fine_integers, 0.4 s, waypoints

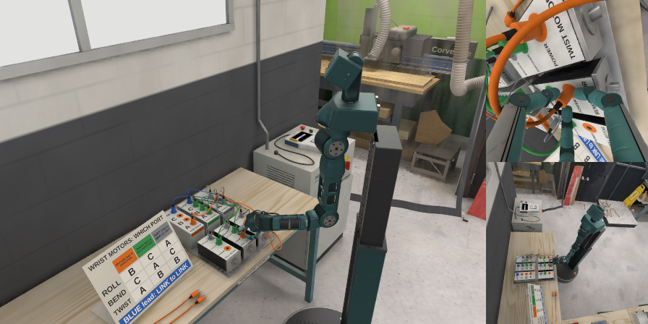R 435 -19 108, 51 -23 -83, -6 95 -30, 26, tips 0 -22 152, 18 10 152, -19 11 152. Base. Camera 86 1326 1252, 22 -85 -48, -97 -24 -2
43488,-1939,10799,-1844,25879,-3831,2614,0,-2153,15222,1814,1047,15233,-1874,1082,15245,0,0,0

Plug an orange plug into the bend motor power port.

43347,-1884,11580,-1847,25893,-3829,3001,0,-2414,15173,1913,1087,15233,-2030,1157,15237,-6,0,7
